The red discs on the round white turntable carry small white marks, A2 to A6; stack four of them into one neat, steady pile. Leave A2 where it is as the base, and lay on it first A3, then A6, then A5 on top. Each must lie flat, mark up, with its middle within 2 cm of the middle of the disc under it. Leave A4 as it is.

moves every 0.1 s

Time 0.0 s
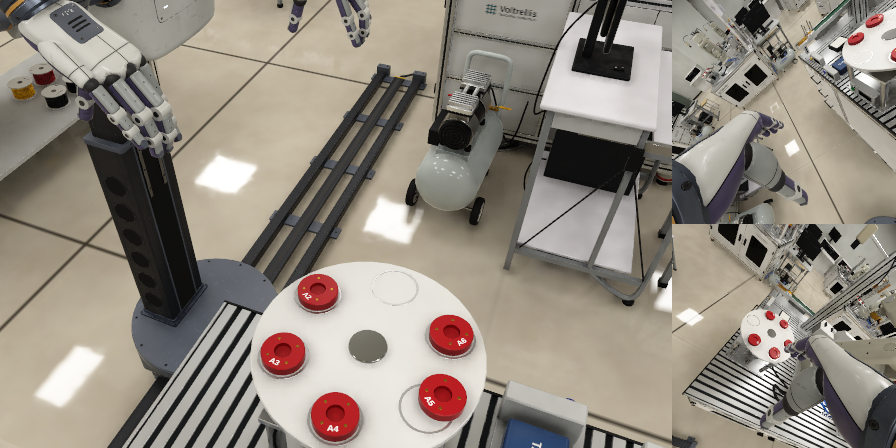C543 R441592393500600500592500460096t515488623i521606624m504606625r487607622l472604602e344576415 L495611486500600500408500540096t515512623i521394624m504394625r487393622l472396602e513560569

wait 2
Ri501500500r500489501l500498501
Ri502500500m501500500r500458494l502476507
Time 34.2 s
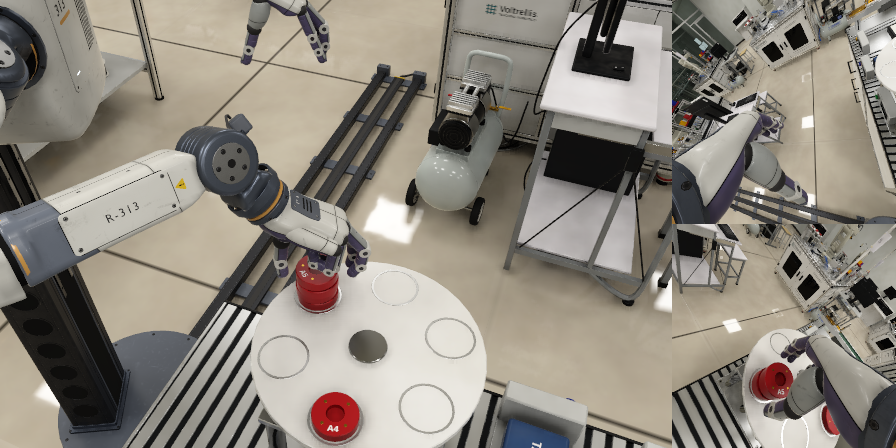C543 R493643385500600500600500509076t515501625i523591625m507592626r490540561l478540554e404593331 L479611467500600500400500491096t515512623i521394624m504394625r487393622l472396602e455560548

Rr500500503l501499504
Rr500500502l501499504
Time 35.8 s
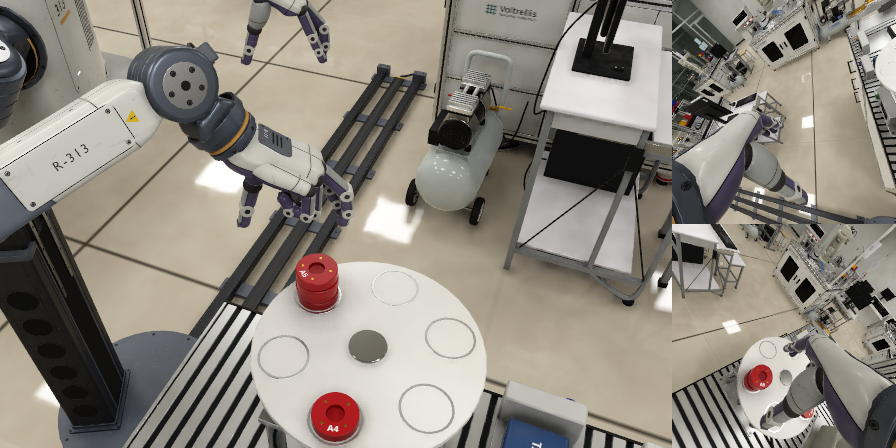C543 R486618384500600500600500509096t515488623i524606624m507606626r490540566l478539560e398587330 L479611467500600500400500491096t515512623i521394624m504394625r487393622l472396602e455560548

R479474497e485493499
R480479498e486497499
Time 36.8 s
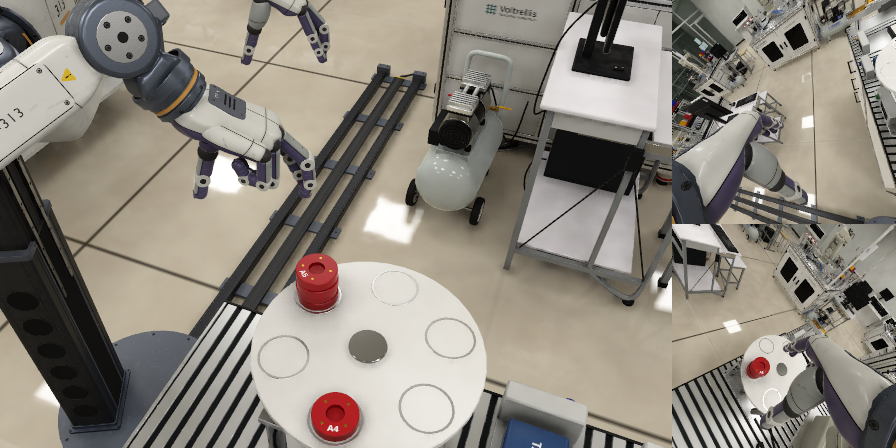C543 R476607383500600500600500509096t515488623i524606624m507606626r490540566l478539560e391584330 L479611467500600500400500490096t515512623i521394624m504394625r487393622l472396602e455560548

hold
hold
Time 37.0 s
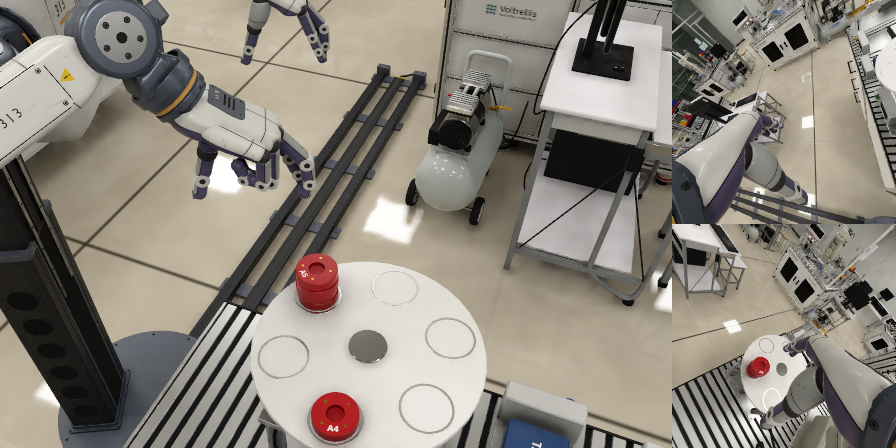C543 R476607383500600500600500509096t515488623i524606624m507606626r490540566l478539560e391584330 L479611467500600500400500491096t515512623i521394624m504394625r487393622l472396602e455560548

hold
hold
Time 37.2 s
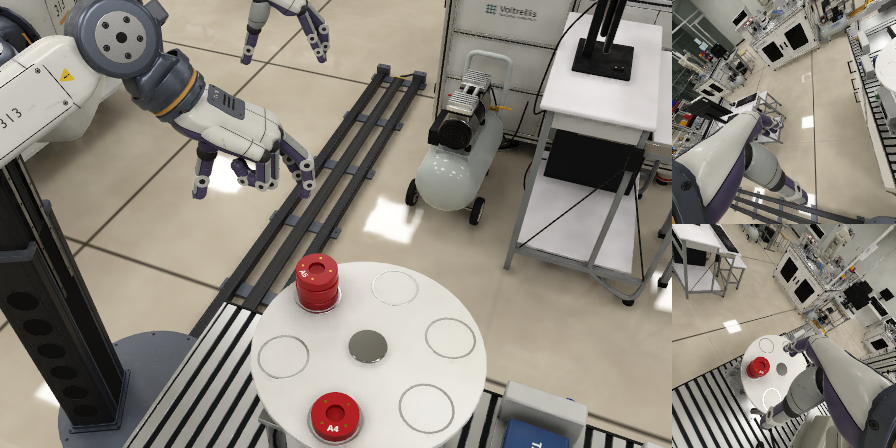C543 R476607383500600500600500509096t515488623i524606624m507606626r490540566l478539560e391584330 L479611467500600500400500491096t515512623i521394624m504394625r487393622l472396602e455560548

hold
hold
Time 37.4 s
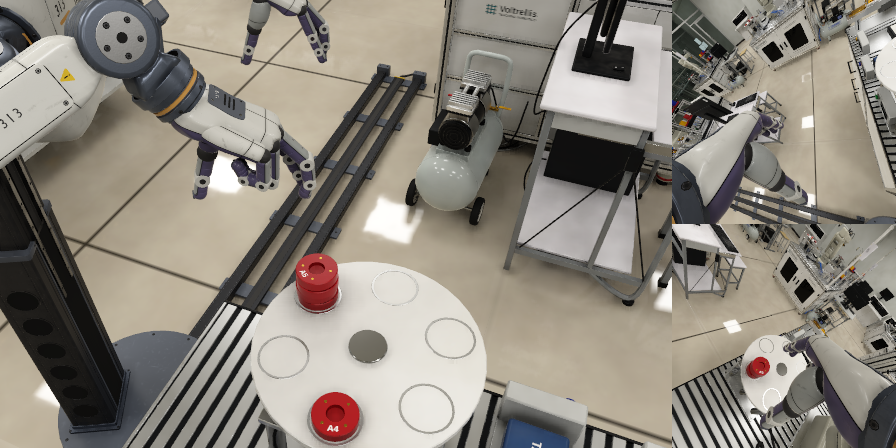C543 R476607383500600500600500509096t515488623i524606624m507606626r490540566l478539560e391584330 L479611467500600500400500491096t515512623i521394624m504394625r487393622l472396602e455560548

hold
hold
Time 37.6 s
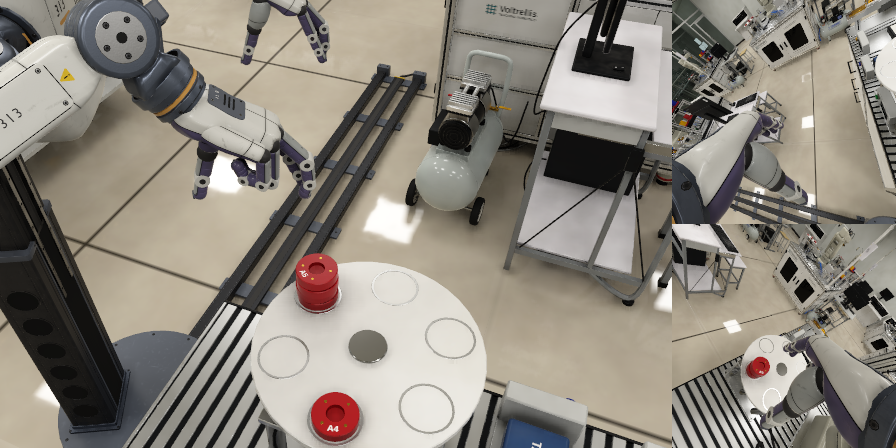C543 R476607383500600500600500509096t515488623i524606624m507606626r490540566l478539560e391584330 L479611467500600500400500491096t515512623i521394624m504394625r487393622l472396602e455560548

done
